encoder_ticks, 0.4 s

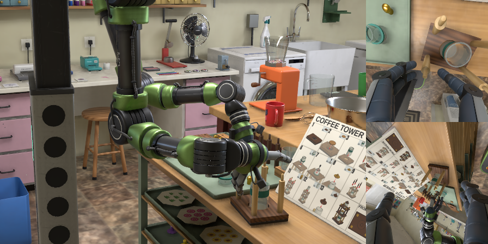R joints 71 -6 104 82 -88 133, 379 -442 226, 57 54 -62, -81 22 -55, 126, tips 0 -75 146, 12 74 147, -12 74 147. L joints -43 14 87 21 -69 141, 441 -160 134, 3 5 -100, 18 -98 -4, 41, tips 0 30 145, 12 -29 147, -12 -28 147. Torso joints 710. Base. Camera -198 -1606 725, 28 92 -27, 96 -29 2
2853,1981,3234,2986,1051,3559,126,0,-75,146,12,74,147,-12,74,147,1555,2202,3036,2292,1261,3647,41,0,30,145,12,-29,147,-12,-28,147,710,0,0,2048

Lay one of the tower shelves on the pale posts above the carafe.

2853,1981,3234,2985,1051,3559,126,0,-75,146,12,74,147,-12,74,147,1556,2216,3116,2282,1174,3681,41,0,29,146,12,-29,147,-12,-29,147,710,0,0,2048
